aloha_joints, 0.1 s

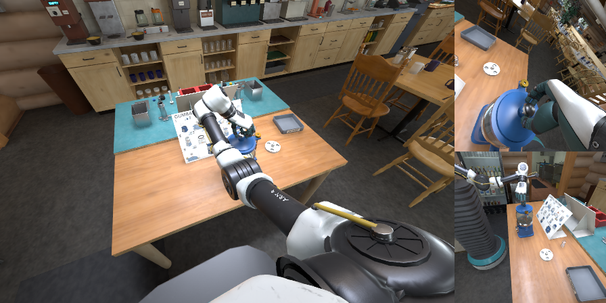R joints 50 0 53 -38 -113 100, 554 -334 316, 0 0 -100, -37 -93 0, 29, tips 15 25 125, 24 70 125, 7 69 125, -10 40 66, -22 39 59. Torso joints 458. Base. Head -25 48. Camera 64 -36 838, 61 -28 -74, -42 -91 0
[0.868, -0.003, 0.922, -0.660, -1.970, 1.741, 0.30, 0.015, 0.025, 0.125, 0.024, 0.070, 0.125, 0.007, 0.069, 0.125, -0.010, 0.040, 0.066, -0.022, 0.039, 0.059, 0.458, 0.000, 0.000, 0.000, -0.435, 0.838]

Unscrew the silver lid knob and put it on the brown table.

[0.856, -0.005, 0.945, -0.666, -1.962, 1.708, 0.24, 0.015, 0.028, 0.124, 0.024, 0.066, 0.125, 0.007, 0.066, 0.125, -0.010, 0.040, 0.066, -0.022, 0.039, 0.059, 0.458, 0.000, 0.000, 0.000, -0.432, 0.839]
